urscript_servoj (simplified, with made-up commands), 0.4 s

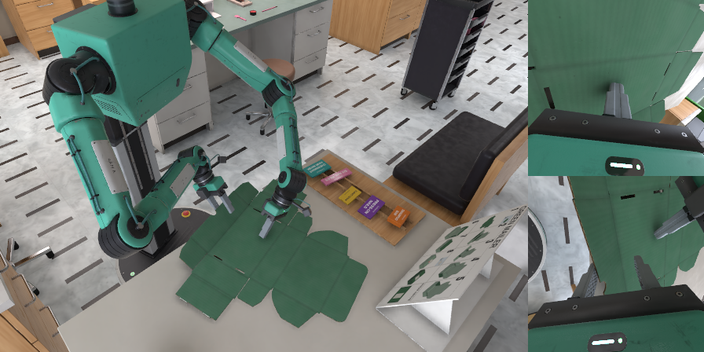R joints 52 29 -108 123 11 -92 19, 386 -78 51, 53 -3 -85, 85 -5 53, 57. L joints 52 15 -84 71 90 -55 37, 539 -79 11, -20 -56 -80, -5 -81 58, 0. Torso joints 771. Base. Camera 894 -756 1014, -33 64 -69, 88 47 1
right: servoj([0.9063, 0.5045, -1.8886, 2.1548, 0.1920, -1.6089, 0.3361])
right: rq_move(123)
left: servoj([0.9120, 0.2587, -1.4611, 1.2442, 1.5732, -0.9619, 0.6510])
left: rq_move(255)
set_torso([0.771])
set_base([0.000, 0.000, 0.0000])

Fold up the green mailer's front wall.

right: servoj([0.9950, 0.5373, -1.7780, 2.1112, 0.4661, -1.5123, 0.2103])
right: rq_move(149)
left: servoj([0.9074, 0.2554, -1.4663, 1.2377, 1.5726, -0.9650, 0.6521])
set_base([0.000, 0.000, 0.0001])
